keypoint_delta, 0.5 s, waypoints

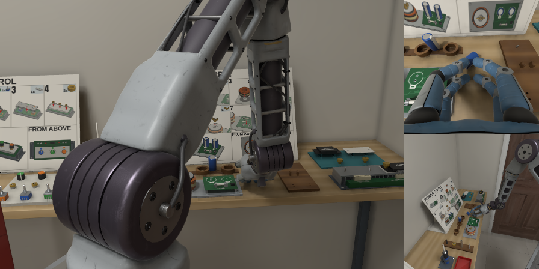R 130 445 977, -5 55 83, 100 1 6, 5, tips 18 -11 147, 18 10 147, -18 11 146, -18 -11 146. Base. Camera 476, -1 32 95, 100 2 0

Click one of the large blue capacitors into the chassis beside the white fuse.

R495456526467547456526563443t500484500i500517500m500516500r500483500 B500500500
